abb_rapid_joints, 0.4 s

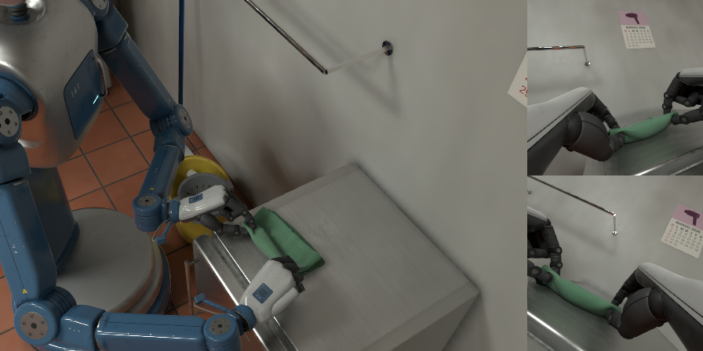R joints 21 33 -11 84 114 -56 -70, 791 -238 889, 32 69 -65, 39 52 76, 0, tips 23 57 174, 23 82 177, 10 64 89, -14 61 80, -31 59 72. L joints 29 4 -76 102 -61 -100 99, 655 -123 886, 82 2 -57, -49 -50 -72, 0, tips 26 -58 174, 24 -81 177, 10 -64 89, -14 -61 80, -31 -59 72. Torso joints 364. Camera 846 -1044 2176, -11 65 -75, 98 22 4
T_ROB_R: MoveAbsJ [21.5,33.1,-10.8,83.9,113.9,-56.1,-69.6], vmax, fine, tool0;
T_ROB_R: g_MoveTo 0.0;
T_ROB_R: Set_thumb [22.7,56.6,173.9];
T_ROB_R: Set_index [22.7,82.5,177.0];
T_ROB_R: Set_middle [9.6,63.8,89.4];
T_ROB_R: Set_ring [-14.0,60.7,79.7];
T_ROB_R: Set_little [-31.0,59.4,72.3];
T_ROB_L: MoveAbsJ [28.7,3.6,-75.6,102.0,-61.5,-100.1,99.3], vmax, fine, tool0;
T_ROB_L: g_MoveTo 0.0;
T_ROB_L: Set_thumb [25.6,-58.3,174.4];
T_ROB_L: Set_index [24.3,-80.6,177.3];
T_ROB_L: Set_middle [9.6,-63.9,88.8];
T_ROB_L: Set_ring [-14.2,-61.2,79.6];
T_ROB_L: Set_little [-31.2,-59.4,71.9];
Set_torso [364.0];

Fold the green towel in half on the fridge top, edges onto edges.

T_ROB_R: MoveAbsJ [21.0,33.5,-10.7,84.0,114.0,-56.3,-69.6], vmax, fine, tool0;
T_ROB_R: Set_thumb [23.5,75.9,166.4];
T_ROB_R: Set_index [26.1,60.3,168.5];
T_ROB_R: Set_middle [9.5,64.0,89.5];
T_ROB_R: Set_ring [-14.2,61.0,79.5];
T_ROB_R: Set_little [-30.5,59.4,72.1];
T_ROB_L: MoveAbsJ [28.5,3.2,-76.0,101.5,-61.7,-100.3,99.5], vmax, fine, tool0;
T_ROB_L: Set_thumb [24.5,-78.4,166.1];
T_ROB_L: Set_index [27.4,-56.7,167.2];
T_ROB_L: Set_middle [9.5,-63.5,89.1];
T_ROB_L: Set_ring [-14.4,-61.5,79.4];
T_ROB_L: Set_little [-30.6,-59.4,71.8];
